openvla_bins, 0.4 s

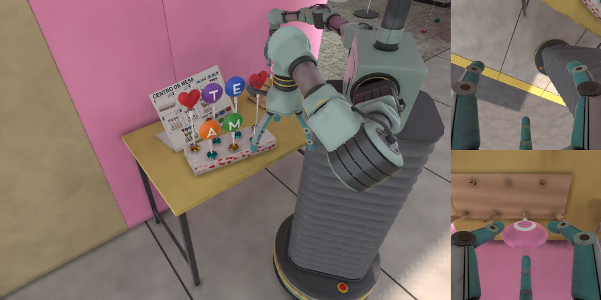R 271 -516 1738, 4 75 66, -100 9 -4, 82, tips 0 -49 146, 42 25 146, -42 25 147. L 144 -36 793, 4 75 66, 1 -66 75, 142, tips 0 82 146, 71 -41 147, -71 -41 147. Base. Camera 988, -4 -75 -66

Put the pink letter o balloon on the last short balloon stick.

129 142 140 128 128 128 147 128 128 128 128 128 128 128 128 128 128 128 128 128 128 128 255 128 128 128 128 128 128 128 128 128 128 128 128
